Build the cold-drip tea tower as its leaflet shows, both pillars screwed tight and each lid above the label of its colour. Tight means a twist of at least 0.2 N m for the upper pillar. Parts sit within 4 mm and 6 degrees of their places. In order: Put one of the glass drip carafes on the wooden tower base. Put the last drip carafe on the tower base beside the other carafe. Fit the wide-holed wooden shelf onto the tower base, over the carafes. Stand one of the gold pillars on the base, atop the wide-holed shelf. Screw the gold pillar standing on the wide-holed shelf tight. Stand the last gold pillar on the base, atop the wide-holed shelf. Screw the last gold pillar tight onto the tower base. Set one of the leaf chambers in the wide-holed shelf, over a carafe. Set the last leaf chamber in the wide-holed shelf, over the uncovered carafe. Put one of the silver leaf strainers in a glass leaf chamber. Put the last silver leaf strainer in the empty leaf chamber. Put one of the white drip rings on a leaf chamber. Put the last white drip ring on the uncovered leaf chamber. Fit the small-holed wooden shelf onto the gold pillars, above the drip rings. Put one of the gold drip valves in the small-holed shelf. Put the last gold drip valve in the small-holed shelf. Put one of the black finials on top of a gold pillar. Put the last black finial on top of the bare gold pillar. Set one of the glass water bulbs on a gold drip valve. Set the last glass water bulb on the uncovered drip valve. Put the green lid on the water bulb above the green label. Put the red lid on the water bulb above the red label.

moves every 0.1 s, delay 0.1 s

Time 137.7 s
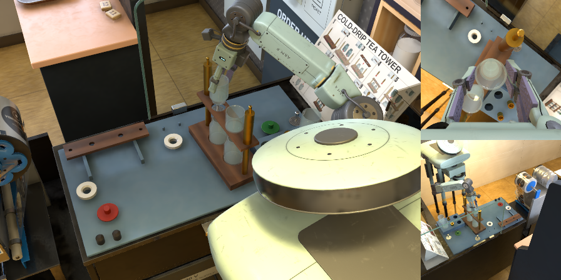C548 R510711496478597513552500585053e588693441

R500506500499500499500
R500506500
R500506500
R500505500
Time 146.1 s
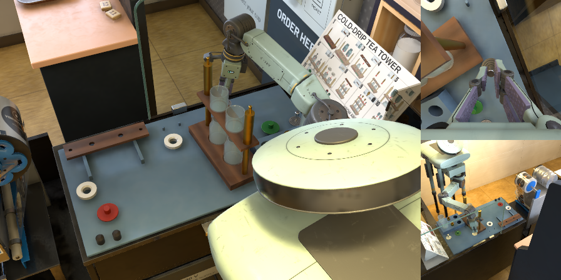C548 R517747526486599502508499600013e577710454

R531459472499510500500
R530459473499510500500
R529459473499510500500
R528457472499510500500
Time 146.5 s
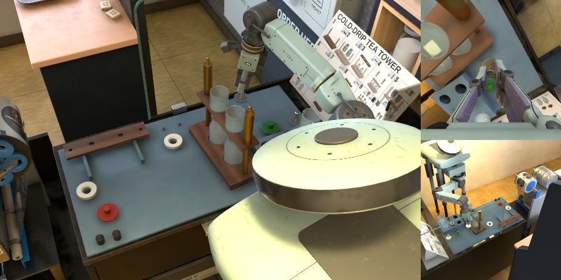C548 R529731515486599504522499598013e588702445

R523458473499510500500
R512461475499509500500
R499465478499508499500
R483470482499508499500
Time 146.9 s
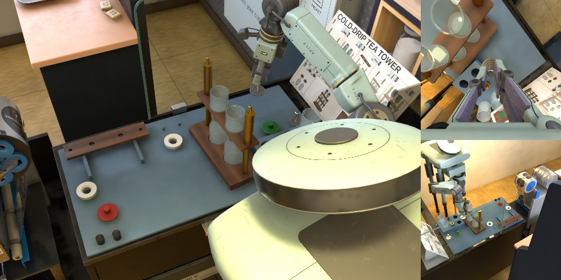C548 R538713503486599506536499593013e595693436

R468474486499508500500e482486507
R455480490499508500500e474489514
R449486493500508500500e470492518
R453495495500507500500e473495516
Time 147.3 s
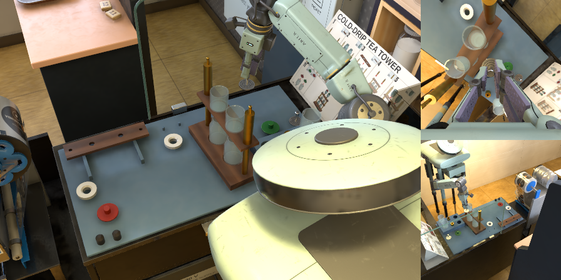C548 R526702497488599506546500589013e588686437

R461502497
R476509498500502501500
R490513499
R499510500
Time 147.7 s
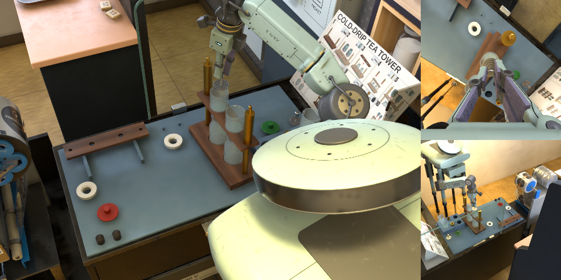C548 R510702496489599507552500585013e579685443

hold
hold
hold
R500501500
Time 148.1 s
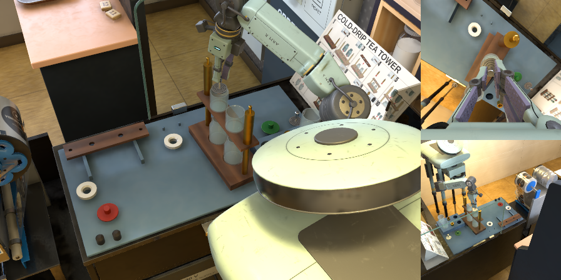C548 R509705496488599507553500585013e580686443

R500503500501500502500
R500505500501500503500
R500506500
R500506500
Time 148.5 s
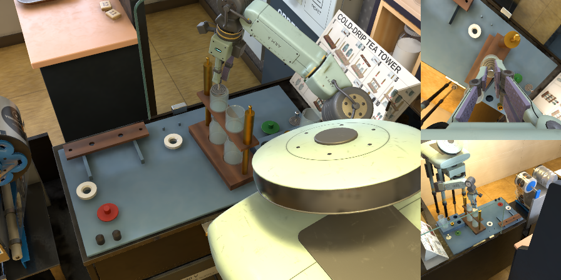C548 R509706496486599508553501585013e581688443

R500506500
R500506500
R500506500
R500506500
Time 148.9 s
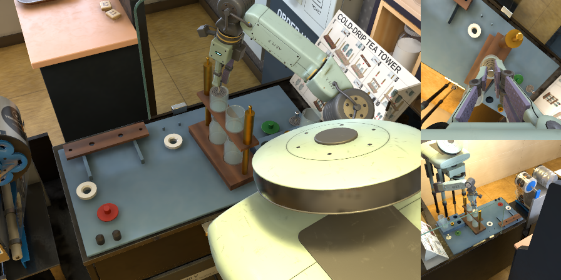C548 R509709496486599508552501585013e582689443

R500505500
R500505500
R500506500
R500506500
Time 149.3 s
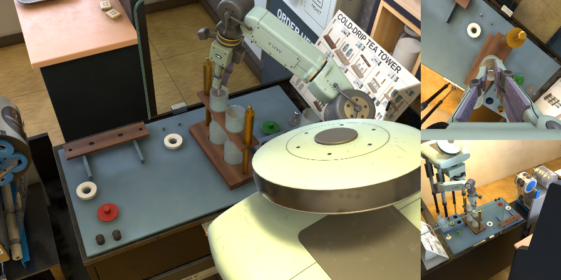C548 R509711496486599508552501585013e583690443

R500506500
R500505500
R500505500
R500506500
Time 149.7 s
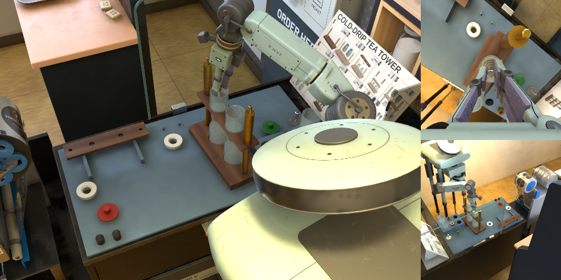C548 R509714496485599508552501585013e584691443

R500506500
R500505500
hold
hold
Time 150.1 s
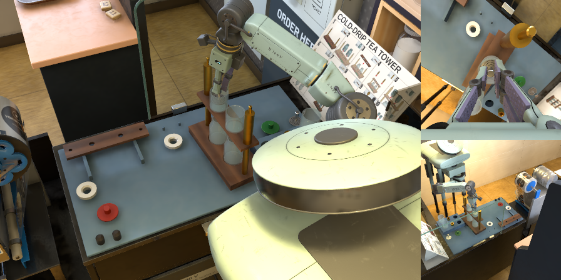C548 R509716496486599508552501585013e585693443

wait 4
R500501500
hold
hold
hold
R500500500500500500525
hold
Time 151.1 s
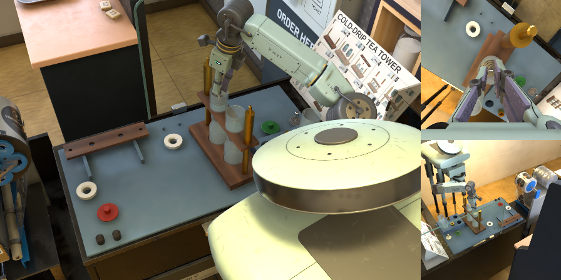C548 R509716496485599508552501585013e585693443

hold
hold
hold
hold
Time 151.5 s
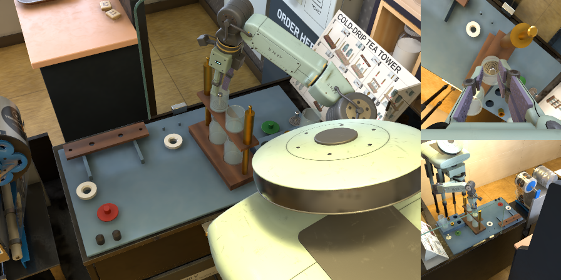C548 R509716496485599508552501585032e585693443

hold
hold
R502498501
R505493502
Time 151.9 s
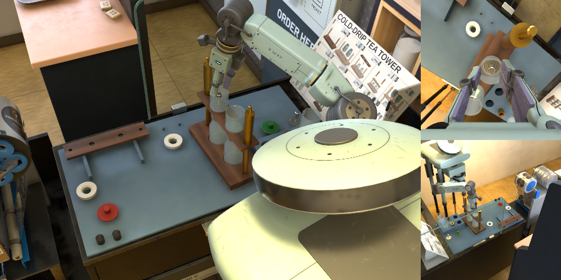C548 R509716496486599508552501585037e585693443

R515491506500501500500
R529492511
R543497516500503500500
R550503518500505500500
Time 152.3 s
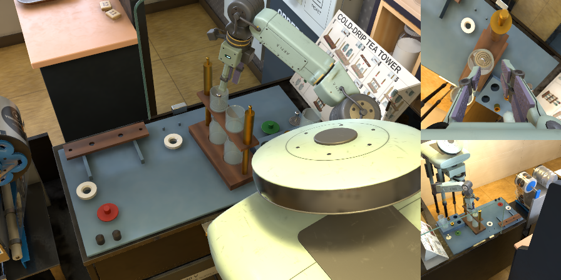C548 R518713499486599508553501585038e587692441

R552511519500506499500
R549519518500506499500
R547527518500506499500
R545532517500506499500
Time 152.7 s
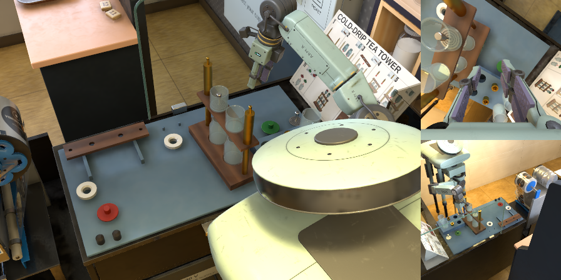C548 R539718506487599509561501580038e595696437

R542535516500506499500
R541538515500506499500
R539538515500505499500
R540539514500506499500
